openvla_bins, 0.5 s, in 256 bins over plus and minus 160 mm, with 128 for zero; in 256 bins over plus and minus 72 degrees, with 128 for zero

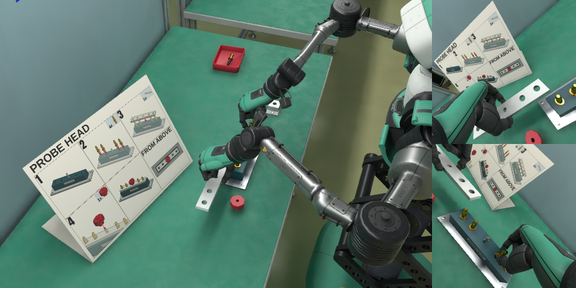R 106 -52 1396, 2 71 71, -100 -2 6, 0, tips 15 36 124, 16 57 125, 7 45 63, -10 43 56, -22 42 51. L 0 87 1213, -1 70 71, 94 24 -23, 17, tips 15 -24 124, 15 -67 125, 7 -45 63, -10 -43 56, -22 -42 51. Base. Camera 1036, 0 -70 -71

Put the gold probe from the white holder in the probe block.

128 132 132 128 128 128 0 128 128 128 128 128 128 128 128 128 128 128 128 128 128 128 128 128 128 128 128 128 5 128 128 128 128 128 128 128 128 128 128 128 128 128 128 128 128 128 128
